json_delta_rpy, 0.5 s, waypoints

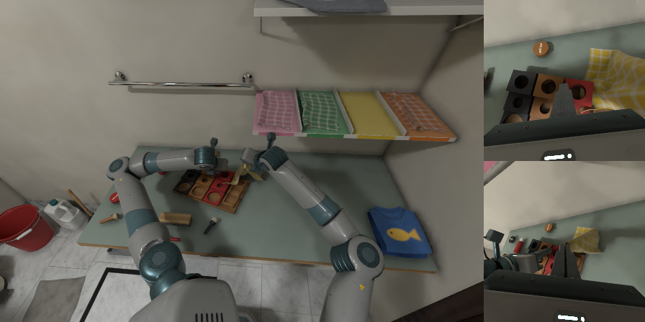R 526 422 177, 16 72 -67, 60 -61 -51, 2. L 456 548 62, 37 37 -85, 71 -70 1, 0. Base. Camera 107 -87 834, 44 56 -71, 77 -63 -3

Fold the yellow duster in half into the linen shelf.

{"right": {"position": {"x": 0.1, "y": 0.7, "z": 2.5}, "rotation": {"roll": 0.2, "pitch": 0.1, "yaw": 0.0}, "grip": 0.01}, "left": {"position": {"x": 0.0, "y": 0.6, "z": -8.2}, "rotation": {"roll": -0.3, "pitch": 0.7, "yaw": 0.0}}}
